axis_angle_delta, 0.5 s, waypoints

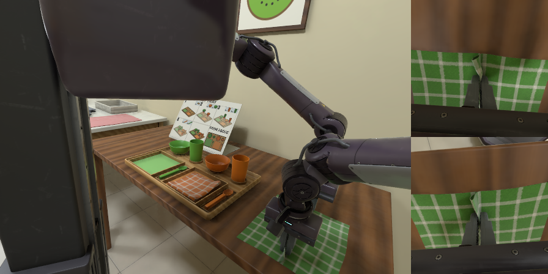R 360 -53 15, 15 8 -98, -49 87 0, 3. L 527 39 13, 0 0 -100, 49 -87 0, 2. Base. Camera 16 -333 415, 34 89 -31, 94 -34 7

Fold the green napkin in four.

right position: 0.1 -0.2 1.1; rotation: -0.77 0.58 -0.25 0.1; gripper: 0.0
left position: 0.1 -0.1 1.4; rotation: 0.13 -0.70 0.70 0.1; gripper: 0.0
base: 0.0 0.0 0.0
